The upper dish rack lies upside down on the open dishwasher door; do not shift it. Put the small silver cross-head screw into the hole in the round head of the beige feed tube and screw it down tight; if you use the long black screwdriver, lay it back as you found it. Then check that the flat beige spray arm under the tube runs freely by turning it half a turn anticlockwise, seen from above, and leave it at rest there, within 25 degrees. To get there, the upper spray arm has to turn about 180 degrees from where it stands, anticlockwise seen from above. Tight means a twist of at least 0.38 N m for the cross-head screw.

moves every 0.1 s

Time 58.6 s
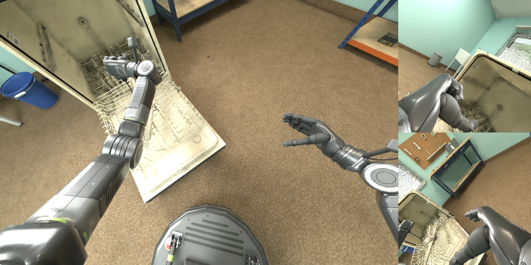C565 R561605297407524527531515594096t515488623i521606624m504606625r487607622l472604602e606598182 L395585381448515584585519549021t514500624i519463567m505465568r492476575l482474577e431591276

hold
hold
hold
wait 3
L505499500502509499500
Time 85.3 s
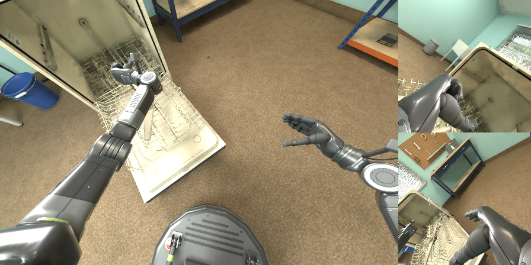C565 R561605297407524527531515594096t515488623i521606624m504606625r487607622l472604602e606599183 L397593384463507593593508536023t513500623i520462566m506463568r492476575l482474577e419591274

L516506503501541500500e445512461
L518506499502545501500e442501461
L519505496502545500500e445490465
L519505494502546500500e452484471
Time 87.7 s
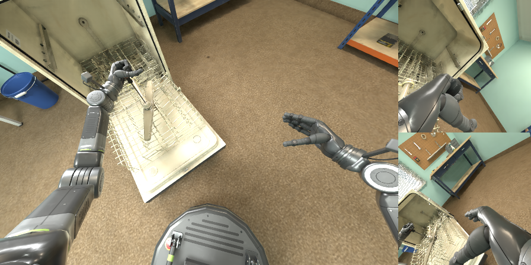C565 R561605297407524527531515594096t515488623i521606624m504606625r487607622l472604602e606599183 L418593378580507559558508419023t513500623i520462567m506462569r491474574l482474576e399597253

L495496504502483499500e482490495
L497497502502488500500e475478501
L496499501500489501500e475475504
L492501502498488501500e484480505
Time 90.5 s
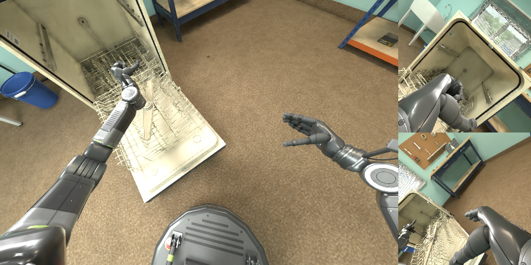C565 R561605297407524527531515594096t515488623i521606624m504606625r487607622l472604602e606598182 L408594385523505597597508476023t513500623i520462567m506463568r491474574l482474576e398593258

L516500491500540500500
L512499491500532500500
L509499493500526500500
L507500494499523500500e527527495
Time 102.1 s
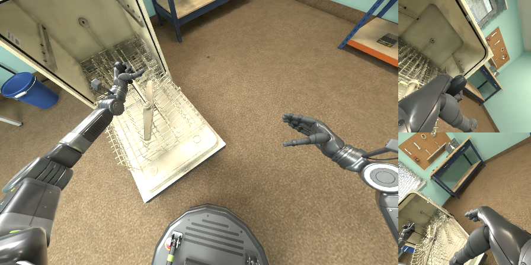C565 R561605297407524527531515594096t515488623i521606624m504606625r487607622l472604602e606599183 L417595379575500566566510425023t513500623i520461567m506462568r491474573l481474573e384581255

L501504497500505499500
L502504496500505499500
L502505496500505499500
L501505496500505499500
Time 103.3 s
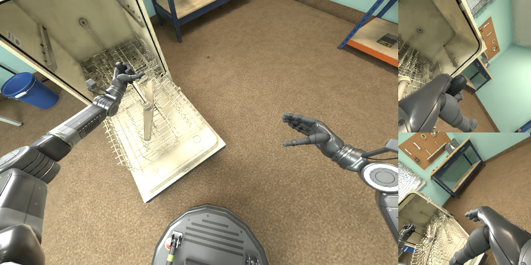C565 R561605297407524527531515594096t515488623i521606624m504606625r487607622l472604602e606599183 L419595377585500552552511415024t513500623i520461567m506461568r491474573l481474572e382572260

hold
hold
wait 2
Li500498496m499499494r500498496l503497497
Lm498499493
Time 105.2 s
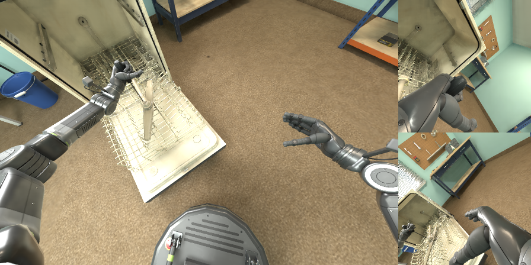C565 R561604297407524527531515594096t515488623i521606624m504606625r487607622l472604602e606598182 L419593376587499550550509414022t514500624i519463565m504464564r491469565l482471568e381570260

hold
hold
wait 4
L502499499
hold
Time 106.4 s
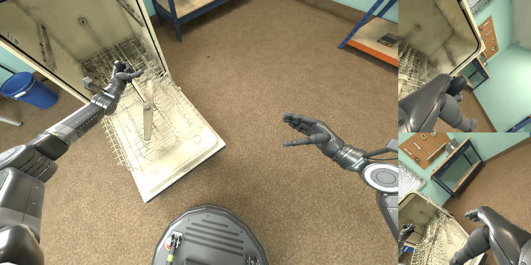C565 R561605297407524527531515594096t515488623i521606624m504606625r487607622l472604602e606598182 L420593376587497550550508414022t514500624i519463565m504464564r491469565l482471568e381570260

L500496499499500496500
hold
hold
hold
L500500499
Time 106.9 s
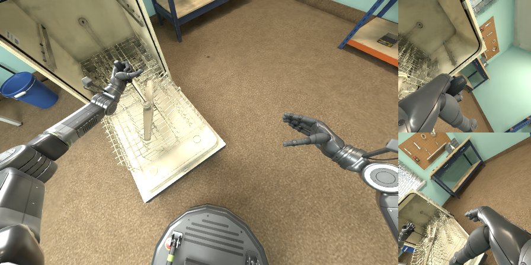C565 R561605297407524527531515594096t515488623i521606624m504606625r487607622l472604602e606598182 L420592376587495550550506414022t513500623i519463565m504464564r491469565l482471568e381570260

L500501499
L500502499
L500501499
L500500499
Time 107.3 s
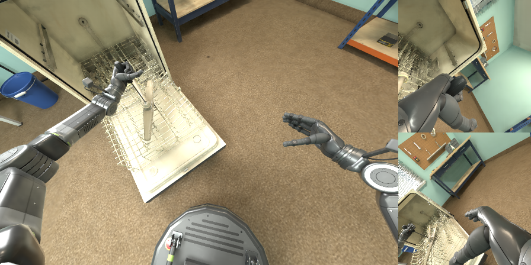C565 R561605297407524527531515594096t515488623i521606624m504606625r487607622l472604602e606598182 L419593376587495550550507414022t513500623i519463565m504464564r491469565l482471568e382571260

L500500499
L501501499
L500502499
L500502499
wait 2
L500499500
L499496500
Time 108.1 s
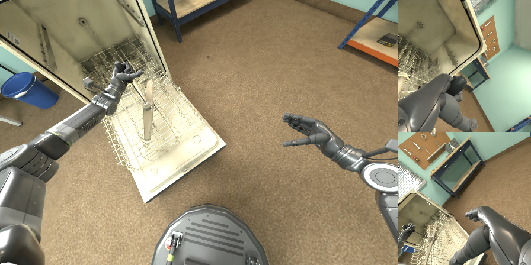C565 R561605297407524527531515594096t515488623i521606624m504606625r487607622l472604602e606599183 L419594376587496550550506414022t513500623i519463565m504464564r491469565l482471568e382571260

hold
hold
hold
hold
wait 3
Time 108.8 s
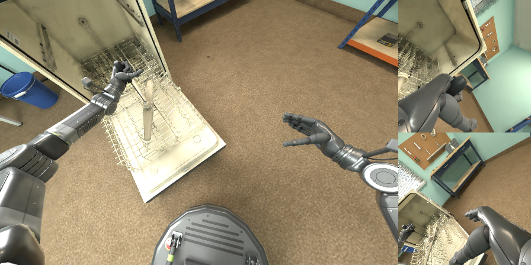C565 R561605297407524527531515594096t515488623i521606624m504606625r487607622l472604602e606598182 L419593376587495550550506414022t514500624i519463565m504464564r491469565l482471568e381570260

L500500498
L500501498
hold
L501500499500500500500
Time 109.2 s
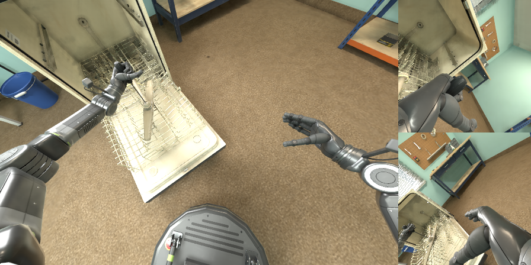C565 R561605297407524527531515594096t515488623i521606624m504606625r487607622l472604602e606598182 L419594376587495550550506414022t513500623i519463565m504464564r491469565l482471568e382571260

L501500499
hold
hold
L499500503500492500500
L497499505500484500500
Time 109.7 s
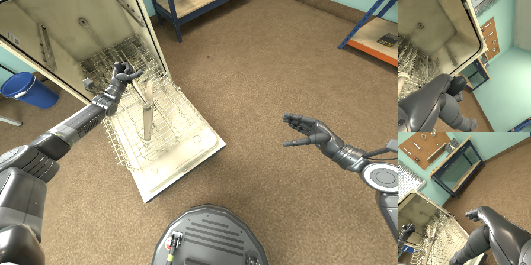C565 R561605297407524527531515594096t515488623i521606624m504606625r487607622l472604602e606599182 L418594377585495553553507416022t513500623i519463565m504464564r491469565l482471568e382572260

L497499505500480499500
L496499505500481499500
L495499504500482499500e527544488
L494499503501484500500e527535492
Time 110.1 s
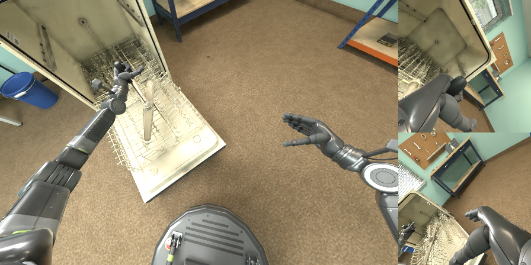C565 R561605297407524527531515594096t515488623i521606624m504606625r487607622l472604602e606598182 L416594380568495573573506432021t514500624i519463565m504464564r491469565l482471568e389588253

L494499503501485500500e523524497
L493498504500482499500
L491498505500475499500
L489499506500469500500
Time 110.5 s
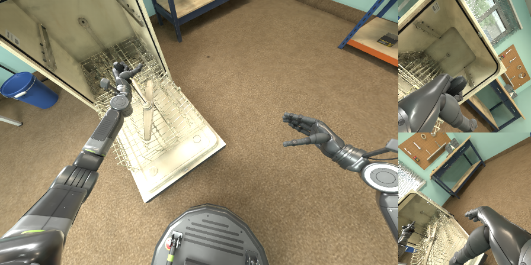C565 R561605297407524527531515594096t515488623i521606624m504606625r487607622l472604602e606598182 L412594382547495588588506453022t513500623i519463565m504464564r491469565l482471568e396595253

L487499505500466500500
L485499503500465499500
L485500500500465499500
L485500498501465500500
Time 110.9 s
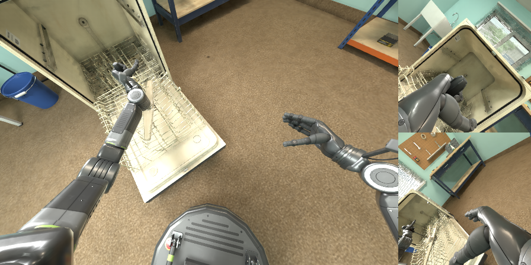C565 R561605297407524527531515594096t515488623i521606624m504606625r487607622l472604602e606598183 L404594385502495600600506498021t513500623i519463565m504465563r491469565l482471568e412599261

L485499497501465500500
L486499496501466500500
L490499495501471500500
L491499494501475500500
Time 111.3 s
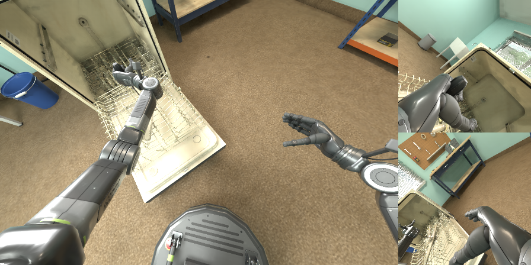C565 R561605297407524527531515594096t515488623i521606624m504606625r487607622l472604602e606599182 L397594383459496591591506541021t514500624i519463565m504465563r491469565l482471568e428593274

L492499494501478501500
L496499495501486501500
hold
hold
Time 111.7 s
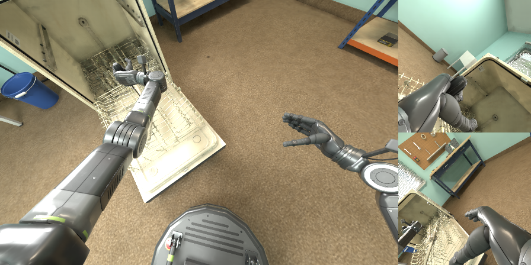C565 R561605297407524527531515594096t515488623i521606624m504606625r487607622l472604602e606598182 L394594382442496581581507558021t513500623i519463565m504465564r491469565l482471568e437583283

hold
hold
L499501497
L499504498502501501500
L502504500502507500500
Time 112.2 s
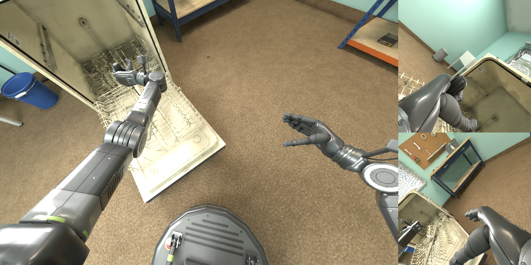C565 R561605297407524527531515594096t515488623i521606624m504606625r487607622l472604602e606599183 L394594382443496582582506557021t513500623i519463565m504465564r491469565l482471568e437583284

L505504501501515500500
L506504501501519501500
L507504502502520501500i502495501m502494503r499497497e472525474
L510503502503526501500i502494502
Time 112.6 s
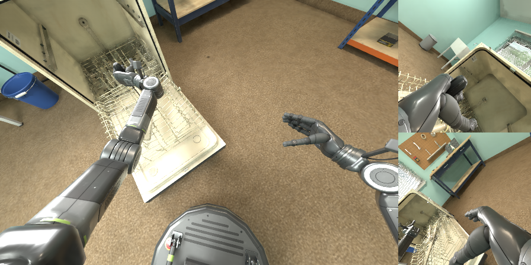C565 R561605297407524527531515594096t515488623i521606624m504606625r487607622l472604602e606599183 L398595384465497594594506535023t513500623i520462567m505463567r491467564l482471568e428594274

L514503502503535501500i502494502m503494502r499497497
L518502500503541501500m501495501r499498496
L520501498502544500500i500498497m500496498r499498495e445501466
L520500495502543499500i499500493m498498494r500499493e446490472
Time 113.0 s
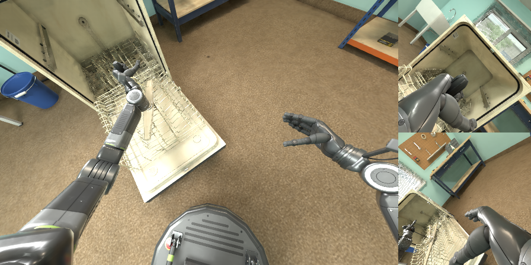C565 R561605297407524527531515594096t515488623i521606624m504606625r487607622l472604602e606598183 L407595385520496598598507480026t514500623i521459569m507459569r490466563l482470569e409599259

L518499493502541499500
L516499492502536499500
L511500492501528500500m499498494r500497498e480490492
L507500493500520500500m499499493r500496499
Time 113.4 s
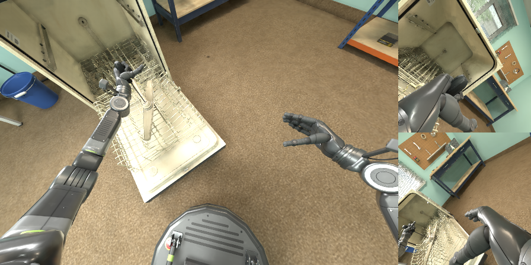C565 R561605297407524527531515594096t515488623i521606624m504606625r487607622l472604602e606598183 L414594381560495580580507440024t513500623i520461567m505461567r491466562l482471568e395594253

L506500494499516500500
L507500493500516499500m499499492
L505500493500516500500m500499492
L504500492500518500500m500499493r499497497
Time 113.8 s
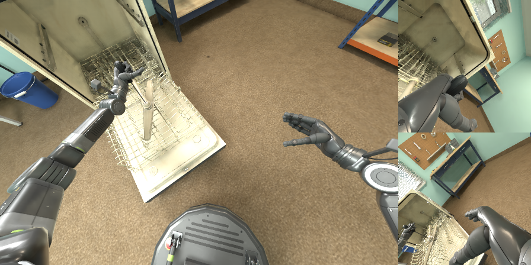C565 R561605297407524527531515594096t515488623i521606624m504606625r487607622l472604602e606598183 L417594379575496565566506425024t513500623i520461567m505462566r491466562l482470569e385582255

L505500491500522500500
L505500489500525500500
L504500488500526500500
L503501489500525500500m500496498r500497497
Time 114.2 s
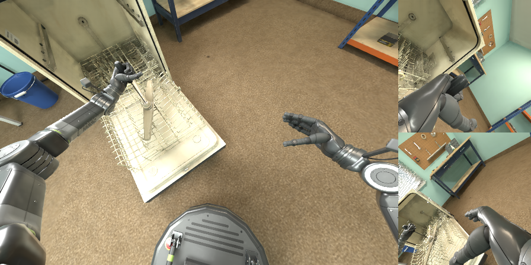C565 R561605297407524527531515594096t515488623i521606624m504606625r487607622l472604602e606598183 L420594374593495538538506408023t514500624i520461567m505463565r490465561l482470569e382569263

L503501490500523500500m500495499r501497496
L503501491500521500500m500495500
L503501491500520500500r502497496
L502500493500515500500m499497497r502497495
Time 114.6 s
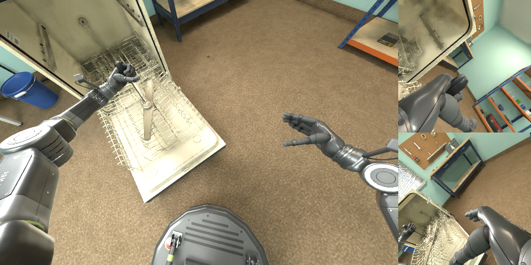C565 R561605297407524527531515594096t515488623i521606624m504606625r487607622l472604602e606598183 L421595370599496510510506401024t513500623i520461567m506461568r491465561l482470569e391568272

L502498495m499498495
L500497500501495500500
L499497504501485499500
L498497506501480500500
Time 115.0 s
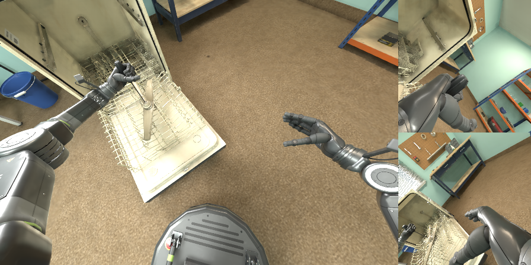C565 R561604296407524527531515594096t515488623i521606624m504606625r487607622l472604602e606598182 L421594371598495520520506402024t513500623i520461567m505461567r491465561l482471568e389567270

L499498507501479500500
L498498508501478500500
L496498508500477500500
L495498509500476500500
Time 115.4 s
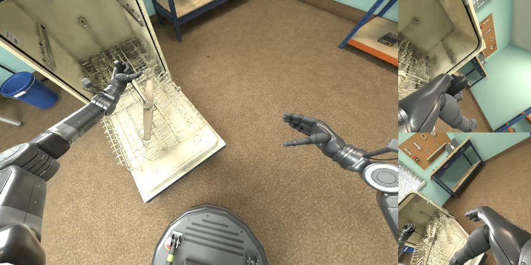C565 R561604296407524527531515594096t515488623i521606624m504606625r487607622l472604602e606598182 L419594376587495549549506413024t514500624i520461567m505461567r491465561l482471568e382570261

L496498508500477500500
L497500505500482501500
L497499504500485501500
L497498504500487500500e520531491
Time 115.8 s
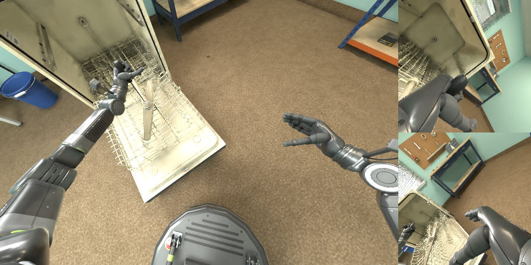C565 R561605297407524527531515594096t515488623i521606624m504606625r487607622l472604602e606598182 L417594379572495569569506428024t513500623i520461567m505461567r491465561l482471568e386583254

L497498503500488500500e526534492
L496497503500488500500
L495499502500488500500e537535495
L495499502501488500500e530523499
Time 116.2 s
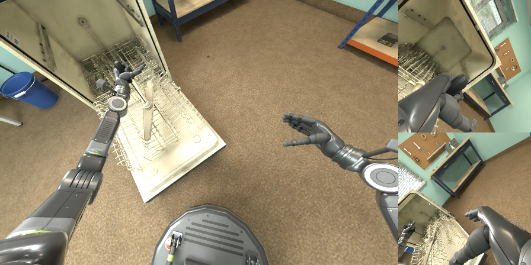C565 R561605297407524527531515594096t515488623i521606624m504606625r487607622l472604602e606598182 L414594381560495580580506440024t513500623i520461567m505461567r491465561l482471568e398598251

L491497504501479501500e522512505
L487499506500467501500
L483499506499459500500
L482499503500456500500
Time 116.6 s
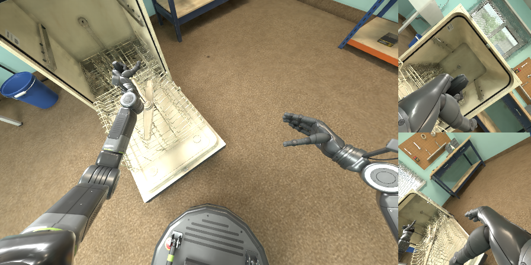C565 R561605297407524527531515594096t515488623i521606624m504606625r487607622l472604602e606598182 L407594384520495598598506481024t514500624i520461567m505461567r491465561l482471568e409602255

L482499500500456500500
L482498498500456500500
L486498496500462500500
L490497494500470500500
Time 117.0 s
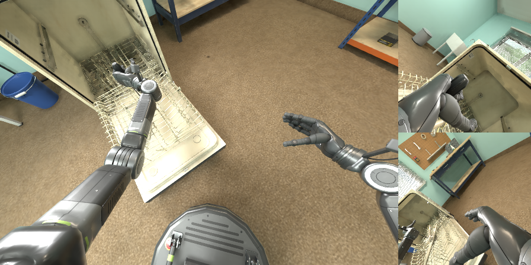C565 R561605297407524527531515594096t515488623i521606624m504606625r487607622l472604602e606598182 L398595383465495594593506535024t513500623i520461567m505462567r491465560l483470568e429598269

L492497494501476500500m500498497r499497498
L492498495501478500500m501498496r498497498
L494498496501483500500m501498495
L497500496r499497498
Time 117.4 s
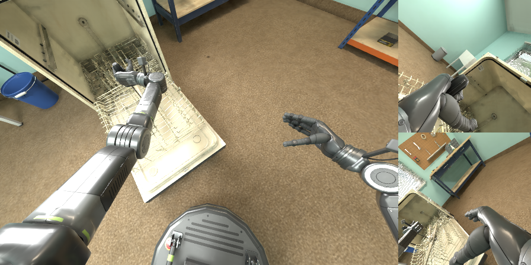C565 R561605297407524527531515594096t515488623i521606624m504606625r487607622l472604602e606598182 L394595382442495582581506558024t513500623i520461566m506462566r489463560l482470569e438585282

L500502498501501500500r500497497
L503502500501510500500m500498495r501497497
L505501501501516500500
L507501502501519500500e479530473
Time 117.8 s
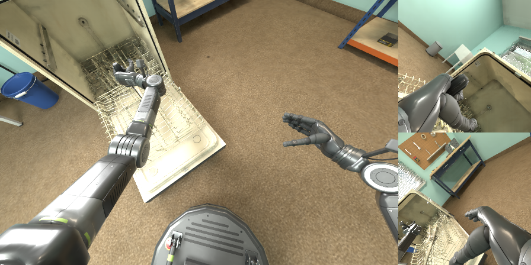C565 R561605297407524527531515594096t515488623i521606624m504606625r487607622l472604602e606598183 L397595383455496589589506545023t514500624i520461566m506462566r490463560l482470569e436591277

L507501502501520500500
L510500502501527500500
L514500501502537500500
L517499499502543500500e448517460
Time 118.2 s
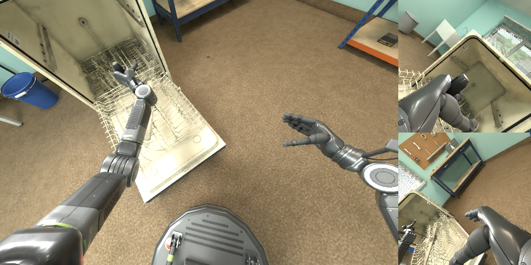C565 R561605297407524527531515594096t515488623i521606624m504606625r487607622l472604602e606599183 L403595385495496600600506505023t513500623i520461566m506462566r490463560l482470569e424602264

L519499498501544500500m499497497r500498498e445503467
L520499495501543501500m499496498r500497497e447494474
L519498493502542500500r501497496e462492481
L515497492501535500500m499497497e497505489
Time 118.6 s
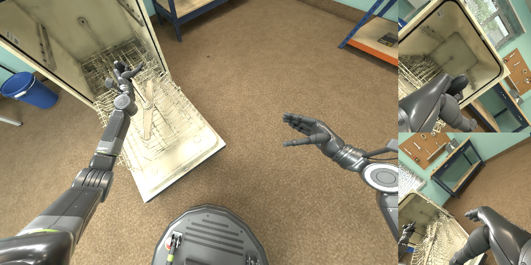C565 R561605297407524527531515594096t515488623i521606624m504606625r487607622l472604602e606598182 L413595383550495586586506450024t513500623i520461567m505461567r490463560l482470569e405601253

L509499493499525500500e529516497
L507500492500519500500m500498496r501497496e532515501
L506500492500517500500
L506499492501517500500
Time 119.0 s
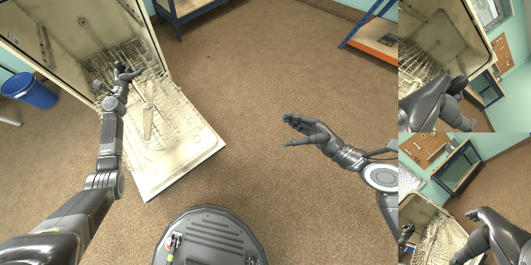C565 R561605297407524527531515594096t515488623i521606624m504606625r487607622l472604602e606598183 L416595380572495570570506429024t514500624i520461567m505462567r491463560l483470569e412605252

L507499491500523500500
L509500488500533500500
L508499485500536500500
L504499486500531500500
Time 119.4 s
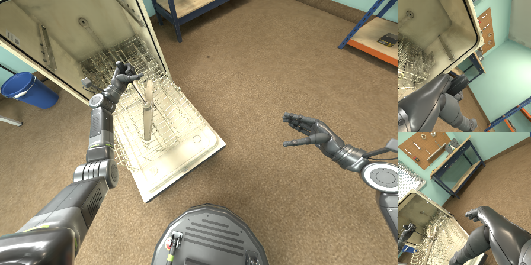C565 R561605297407524527531515594096t515488623i521606624m504606625r487607622l472604602e606598183 L421595374594496535535506406024t513500623i520461567m505462566r491463559l483470569e408599259

L501500488500525500500
L500501490500522500500
L500499491500517499500
L499497493500510499500
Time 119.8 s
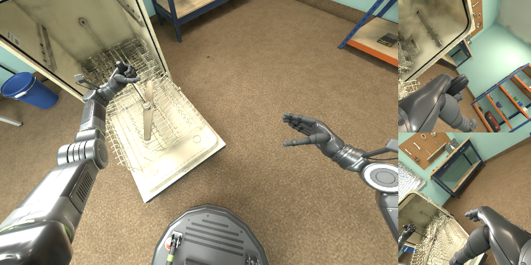C565 R561605297407524527531515594096t515488623i521606624m504606625r487607622l472604602e606598183 L421595369600495508508506401024t513500623i520461567m505462566r491462559l483470569e405585271

L498496498500499500500
L497497505500487501500
L497497508501479500500r498501501e500533468
L497497510501476500500m501497497r497501501e503530469
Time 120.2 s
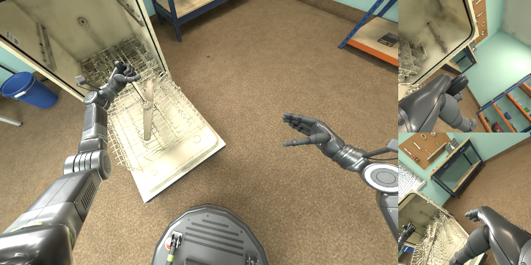C565 R561605297407524527531515594096t515488623i521606624m504606625r487607622l472604602e606598182 L420595372596495526527506404023t514500624i520461567m505462566r490463559l483470569e405592265

L496498512500470500500r497500501e509531469
L494499515500463500500m501497496r497499500e516531471
L492498511501465500500r499498498
L492498508501471500500m500498495r501497497
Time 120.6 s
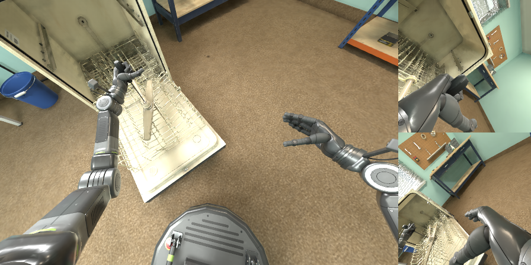C565 R561605297407524527531515594096t515488623i521606624m504606625r487607622l472604602e606598182 L417594379575495566566506426023t513500623i520461567m506462566r488463560l482470569e409603253

L492498506500477500500
L493497506500479500500e478489498
L490496505501473500500m499497497r501499498
L486499505500465500500m499496498r502498497
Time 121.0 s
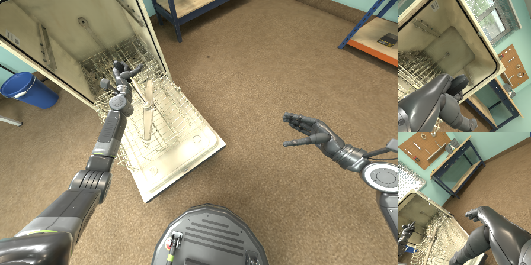C565 R561605297407524527531515594096t515488623i521606624m504606625r487607622l472604602e606598183 L412594382547494588588507453024t513500623i520461567m505462566r490463560l482470569e403601251

L483501504500460500500m499496498r502497496
L482501504499457500500r503497496
L481500502499456500500r502497496
L482500499500456499500m500497496r501497496
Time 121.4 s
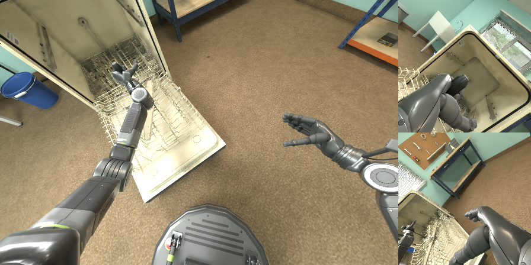C565 R561605297407524527531515594096t515488623i521606624m504606625r487607622l472604602e606598182 L402595384491495599599506510024t514500624i520461567m505462567r492462558l483470569e418602260

L485498497501461500500
L490497496500470500500
L491498496500477500500
L491498496500479499500
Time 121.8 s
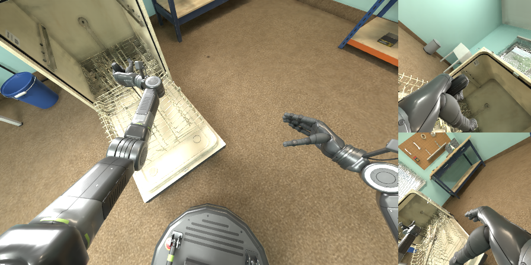C565 R561605297407524527531515594096t515488623i521606624m504606625r487607622l472604602e606598182 L395595382452494588587506548023t513500623i520461567m505462566r492463559l483470569e434593275

L493498496500483499500
L497497497500490500500
hold
hold
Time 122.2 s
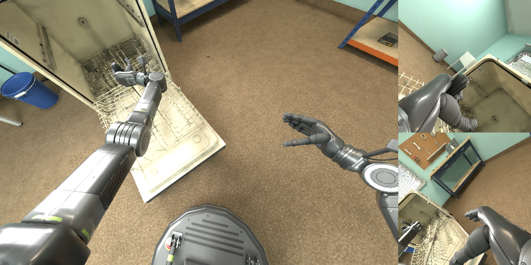C565 R561605297407524527531515594096t515488623i521606624m504606625r487607622l472604602e606598182 L394594381441494581581506559024t513500623i520461567m505462566r492463559l483470569e439583283

L500499498
hold
hold
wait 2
L499498498
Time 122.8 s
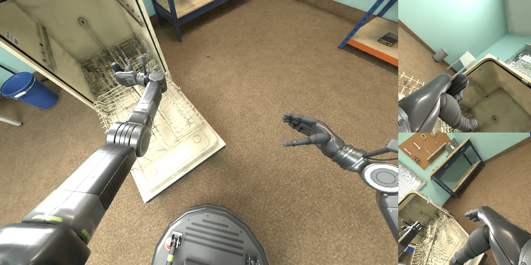C565 R561605297407524527531515594096t515488623i521606624m504606625r487607622l472604602e606598182 L394595381441494581581506559024t513500623i520461567m505462566r492463559l483470569e439583283

L498498498
hold
L499498498
hold
hold
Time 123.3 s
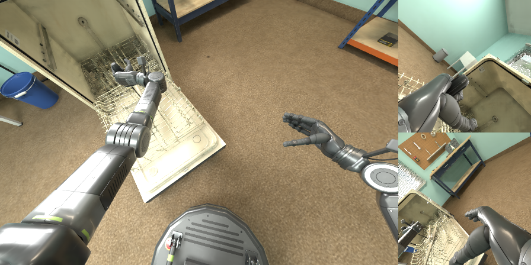C565 R561605297407524527531515594096t515488623i521606624m504606625r487607622l472604602e606598182 L393595381441495581581506559023t513500623i520461567m505462566r492463559l483470569e439584283

L500495499
L501492499500501500500
L504493501500509499500e487520485
L507497503500518499500
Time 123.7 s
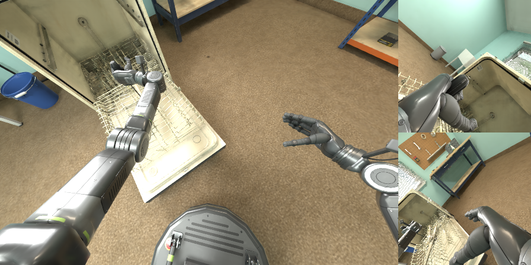C565 R561605297407524527531515594096t515488623i521606624m504606625r487607622l472604602e606598182 L395593382448495585585506552023t514500624i520461567m505462566r492463559l483470569e436587280

L509499504500524500500
L511497504500528501500
L513498503500531501500
L514498501500533500500e461517468
